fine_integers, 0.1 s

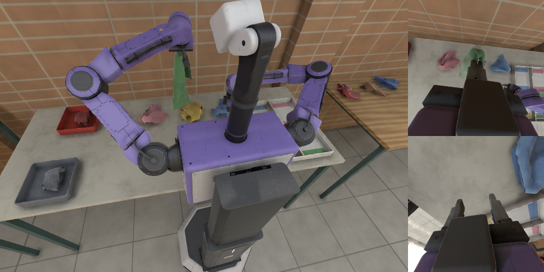R 428 -147 953, 0 0 -100, 93 -37 0, 60. L 527 89 1278, 70 -8 -71, -12 -99 0, 3. Base. Camera -284 189 1667, 63 -17 -76, -23 -97 3
42834,-14718,95298,-25971,-17611,26,5997,52669,8911,127770,28576,-1682,11799,268,0,0,0

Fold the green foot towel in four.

42827,-14727,95303,-25972,-17612,21,5997,52661,8910,127784,28579,-1664,11810,0,-15,0,7
